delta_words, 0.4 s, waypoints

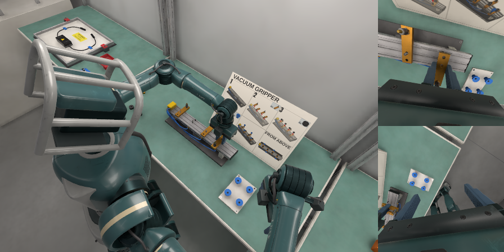R 230 647 182, 0 100 0, -8 0 -100, 110. L 148 809 536, 0 100 -1, 72 -1 -70, 23. Base. Camera 923, 0 80 60, 100 0 0

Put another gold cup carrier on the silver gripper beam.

L left 1 down 11 close 23
